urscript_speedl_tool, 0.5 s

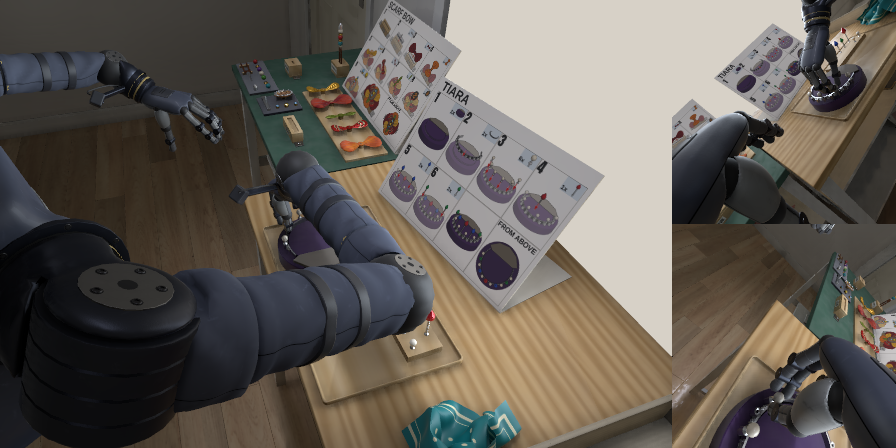R -100 671 774, 6 100 4, -36 -2 93, 9, tips 15 34 125, 24 58 125, 6 57 125, -10 40 66, -22 39 59. L -313 593 951, 34 94 -8, -91 35 22, 96, tips 15 12 123, 21 -106 124, 4 -106 125, -13 -107 122, -28 -104 102. Base. Camera 738, 0 66 75, 100 -1 0

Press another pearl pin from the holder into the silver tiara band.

speedl(in_tool([0.000, 0.000, 0.000, 0.00, 0.00, 0.00]), a=5) # right
rq_move(255) # right
set_thumb([0.002, 0.013, -0.003]) # right
set_index([-0.002, -0.005, -0.002]) # right
set_middle([0.000, -0.003, -0.001]) # right
set_ring([0.000, -0.001, -0.007]) # right
set_little([0.001, 0.000, -0.008]) # right
speedl(in_tool([0.000, 0.000, 0.000, 0.00, 0.00, 0.00]), a=5) # left
rq_move(0) # left
set_thumb([0.000, 0.000, 0.000]) # left
set_index([0.000, 0.000, 0.000]) # left
set_middle([0.000, 0.000, 0.000]) # left
set_ring([0.000, 0.000, 0.000]) # left
set_little([0.000, 0.000, 0.000]) # left
set_base([0.000, 0.000, 0.000])
